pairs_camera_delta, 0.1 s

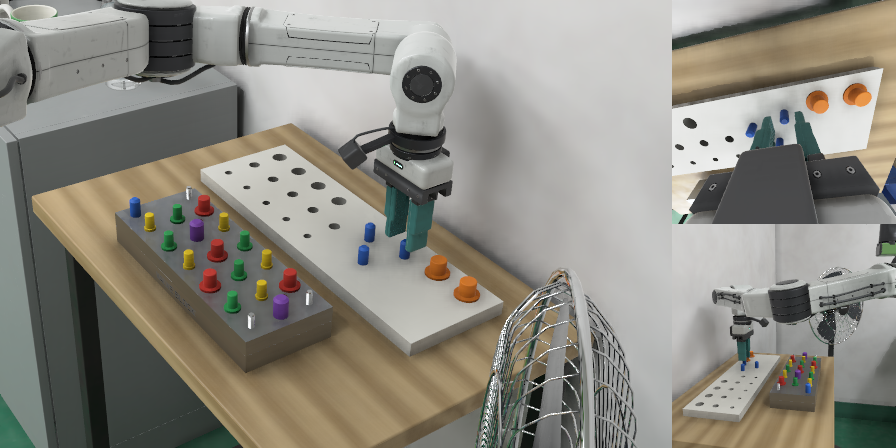R 90 11 1304, -5 84 53, 59 46 -66, 31. Base. Camera 1560, 5 -84 -54

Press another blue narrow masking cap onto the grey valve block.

position x=+0 y=+13 z=+7 rotation rx=+0.1 ry=+0.1 rz=-0.1 | base forward=+0 left=+0 turn_left=+0.0
